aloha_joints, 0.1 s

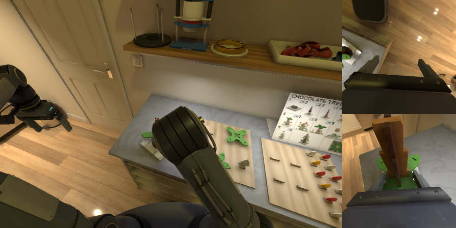R joints -58 60 -51 113 124 45 51, 509 57 970, 51 58 -64, 75 -66 -1, 77. L joints 4 11 -25 78 -13 82 -27, 400 463 1164, 0 0 -100, 0 100 0, 110. Torso joints 569. Base. Camera 54 0 1585, 70 -2 -71, -3 -100 0
[0.069, 0.189, -0.435, 1.368, -0.231, 1.437, -0.478, 1.00, -1.021, 1.054, -0.893, 1.976, 2.159, 0.779, 0.889, 0.70, 0.569, 0.000, 0.000, 0.000]

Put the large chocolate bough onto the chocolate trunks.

[0.069, 0.190, -0.435, 1.369, -0.231, 1.435, -0.478, 1.00, -1.022, 1.073, -0.903, 1.977, 2.171, 0.797, 0.887, 0.65, 0.569, 0.000, 0.000, 0.000]
